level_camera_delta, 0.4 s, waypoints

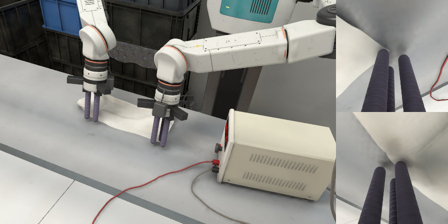R -196 551 660, -10 97 -24, 36 26 90, 19. L 18 551 566, -10 97 -24, 62 -13 -77, 19. Camera 569, 5 62 79, 100 -8 0

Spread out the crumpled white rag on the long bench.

R505504515500500500501 L506503515500500500501
